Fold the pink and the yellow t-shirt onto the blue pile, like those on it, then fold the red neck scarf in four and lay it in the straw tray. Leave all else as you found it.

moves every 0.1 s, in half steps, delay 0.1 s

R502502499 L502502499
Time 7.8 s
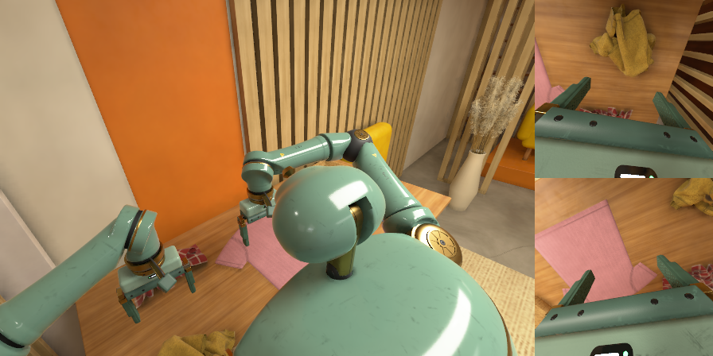C530 R491629387499600494420496440110e558573412 L439628333500600498416499446110e400591275

B500497501
B500489503
B499478506
B499467509
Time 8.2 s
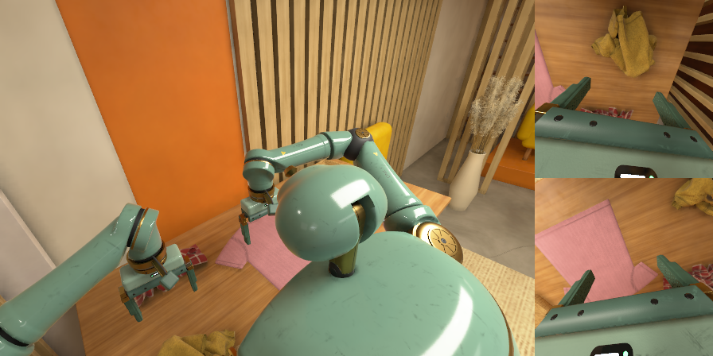C530 R494629389499600494421496439110e562572415 L443628334500600498417499445110e405591276

B499458512
B499450515
B499445516
B499440517
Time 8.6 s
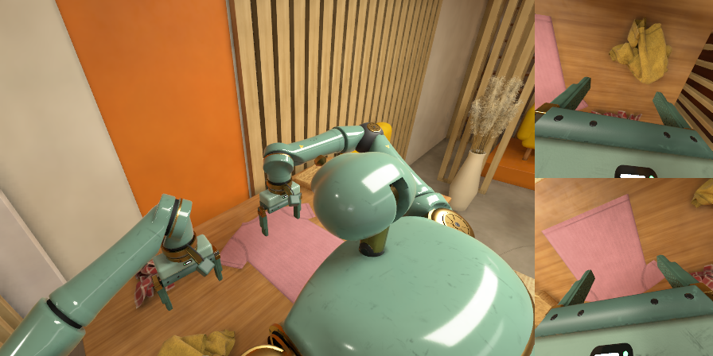C530 R508629398499600494424496435110e574572427 L459628342500600498419499441110e423591282

B499439518
B499438518
B499443516
B499447515
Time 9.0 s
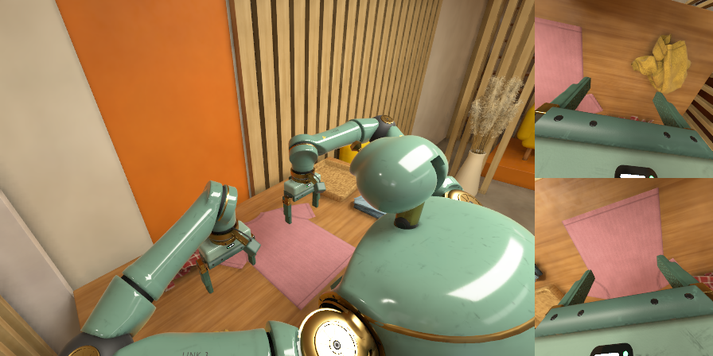C530 R523629410500600494427496432110e585572440 L477628351500600498422498438110e441591288

B499453514
B499462511
B499472508
B499482505
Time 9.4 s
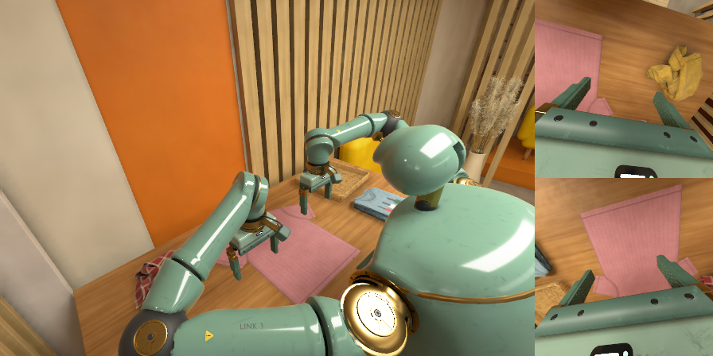C530 R535629419500600494430495429110e596572452 L490628359500600498424498435110e458591295

hold
hold
hold
hold
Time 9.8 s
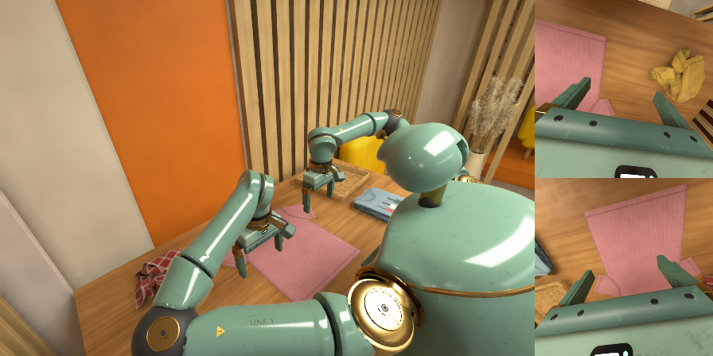C530 R536629420500600494430496429110e599572455 L492628360500600498425499434110e462591297

hold
hold
hold
hold
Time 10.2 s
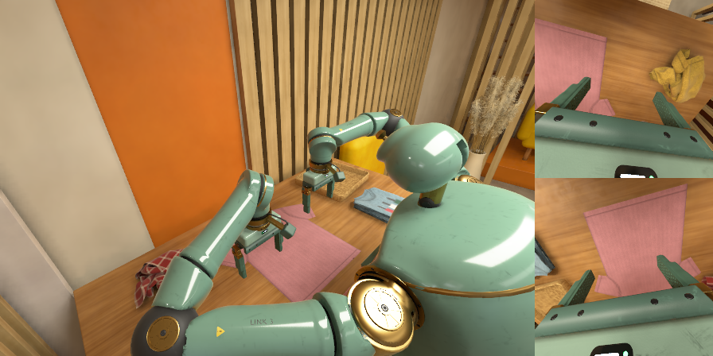C530 R536629420500600494430496429110e599572455 L492628360500600498425499434110e462591297

hold
R490514468500500500490 L476514529502500503490
R478526435500500500480 L451526559505500504480
R474538428 L441538569505500504500
R474542432500500500490 L443542568506500505490
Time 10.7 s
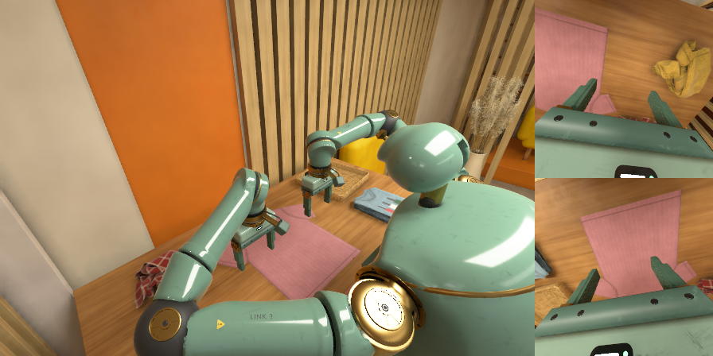C530 R533632411500600494430496429090e590573451 L485631368499600500425499434090e461592302

R475544434 L449544566507500507500
R475546434498500501490 L449546563507500507490
R477550436 L450550560506500505500
R479552439500500503490 L451552559506500505490
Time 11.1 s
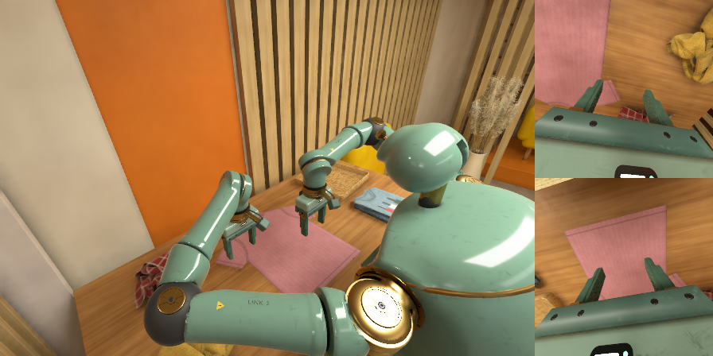C530 R528639399500600494430496429070e581577446 L475638381495600503425498434070e460594309

R480554441 L453552558507500507500
R481558442500500500490 L456552556507500507491
R481562445500500500500 L457558553506500505500
R480564448498500501490 L458566547505500504492
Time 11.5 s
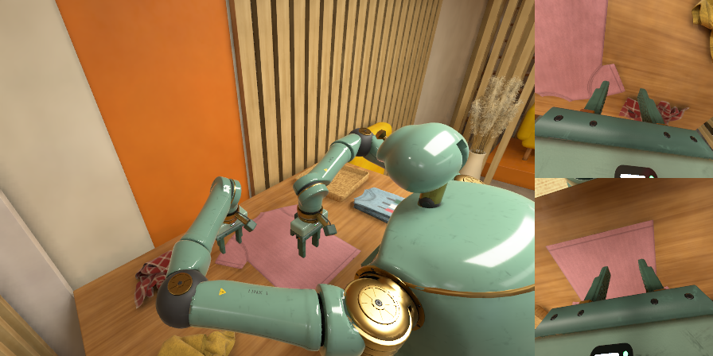C530 R523650384500600495430496429050e568584436 L463649395491599507425498434051e460600320

R482570447 L458574544
R480578448500500503490 L458580544503500505491
R480584451 L458582542
R483580456 L464578535504500502500
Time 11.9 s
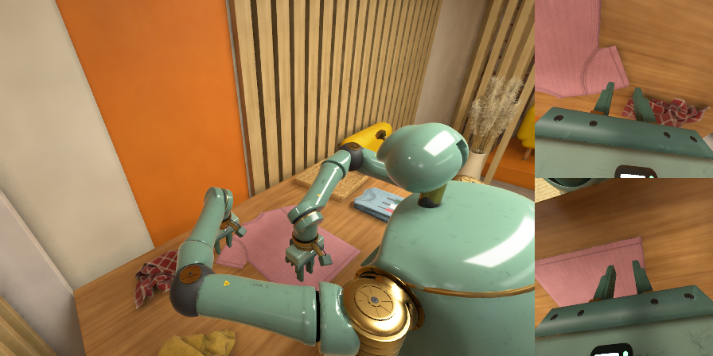C530 R519663374500600494430496429030e561591429 L454662404490599509425498434034e461606326

R491552474500500500500 L481550521504500502500
L495522506
hold
hold
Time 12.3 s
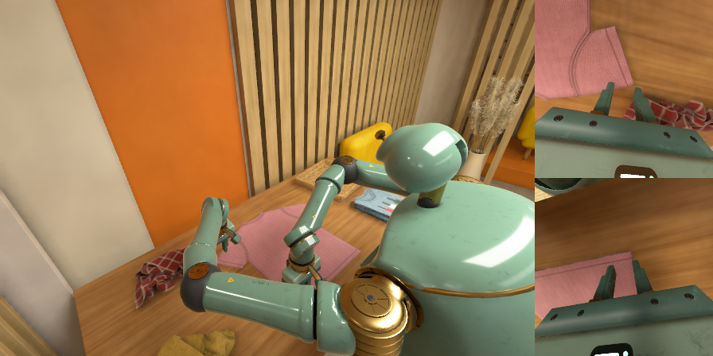C530 R516673367500600494430496429030e557598423 L449671409489599510425498434034e463611331

R500510500
hold
R500512500 L502510499
R502514499 L502514499
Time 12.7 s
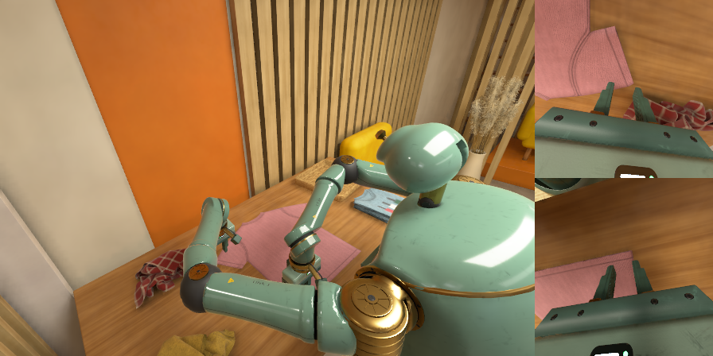C530 R516673368500600494430496429030e557598424 L449671409488599511425498434034e463611331

R502516499 L500516500
hold
hold
hold
R500528500 L507526503499500498500
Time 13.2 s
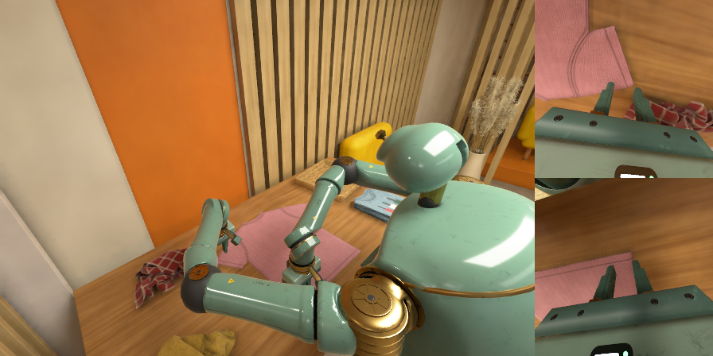C530 R516674367500600494430496429030e557598424 L449672409488599511425498434034e463611331

R500544500 L511544505498500497500
R498544501 L510546503496500498500
R500536500e500524503 L506534501
R503528500 L503528500499500498500
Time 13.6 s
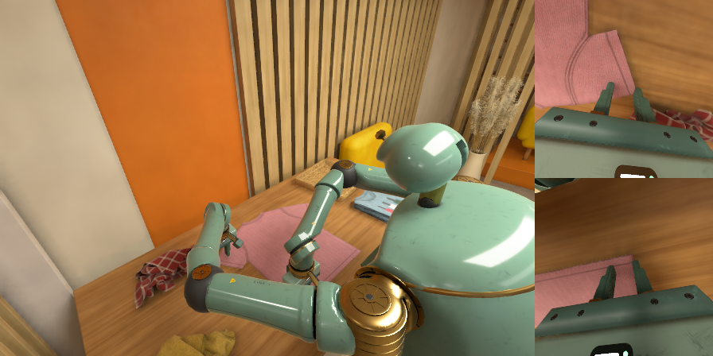C530 R516680368500600494430496429030e556603423 L451679410490599509425498434034e464615333

R501522502 L500524500
R500518500 L500516500
R502516499 L502512499
L500514500
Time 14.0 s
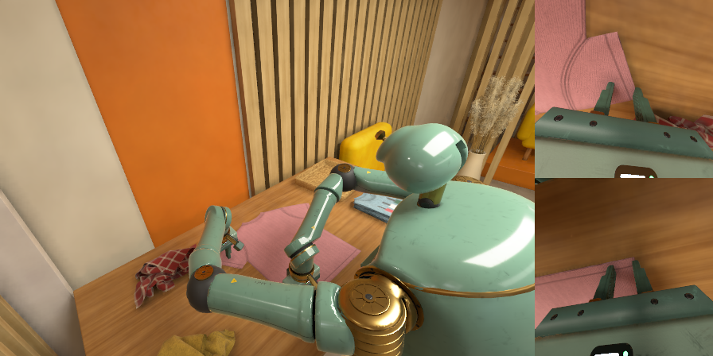C530 R516683368500600494430496429030e556605423 L451681410491599508425498434034e464616334

hold
R500514500
hold
R500514500500500500495 L500514500500500500494
R503514500 L504514502
R504512502498500501495 L506514505500500500495
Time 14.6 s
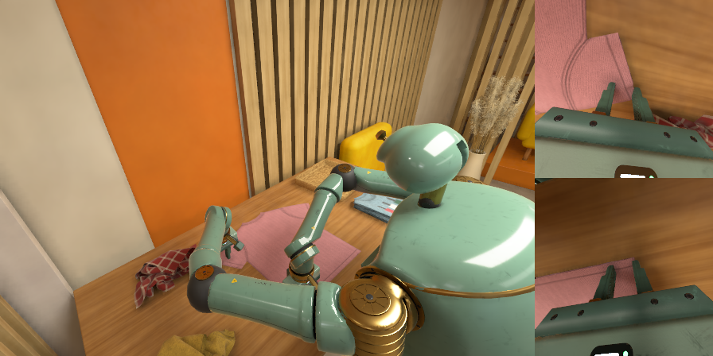C530 R516683368500600494430496429026e556605423 L451681410491599508425498434028e464616334

R505512504 L506514505
R506512505500500500496 L506514505500500500495
R506512505 L506514505
R503512505500500500496 L505514504500500500495
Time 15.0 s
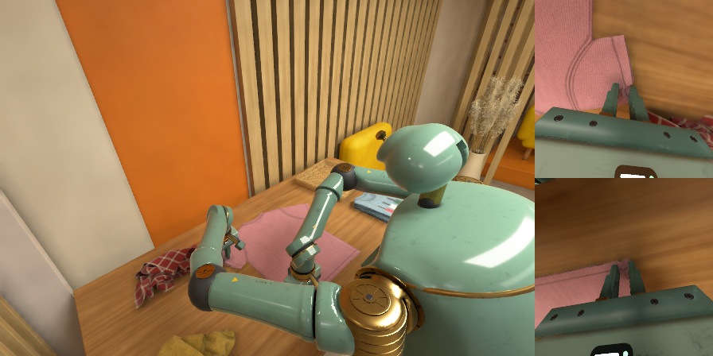C530 R517683369500600494430495429017e557605425 L452681411490599508425498434019e464616335

R503512505 L505514504
R505512504500500500496 L507514503500500500496
R505512504 L507514503
R502512503
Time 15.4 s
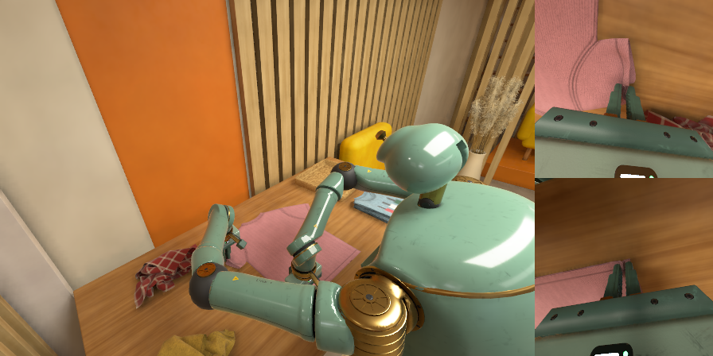C530 R518683369499600494430495428008e557605426 L453681412490599508425498434010e464616336

L503514500
R501512502500500500497 L503514500500500500497
R504512502
L503514500
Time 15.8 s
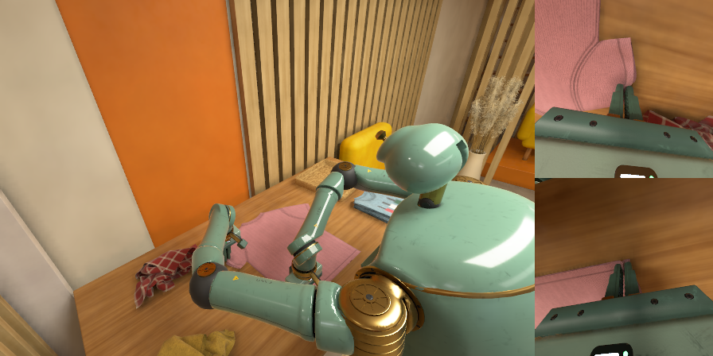C530 R518683370499600494430495428005e557604426 L453681412490599508425498434005e465616336

hold
L503514500500502500495
R501512502502500499490
L503514500
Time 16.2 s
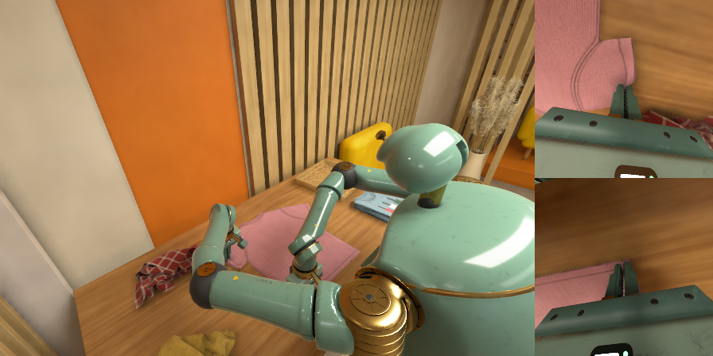C530 R518683370499600494430495428005e558604426 L453681412490599508425498434003e465616336

hold
hold
hold
R503504500498500504500 L505492504501500502500
R505494504493500507500 L510472507501500504500
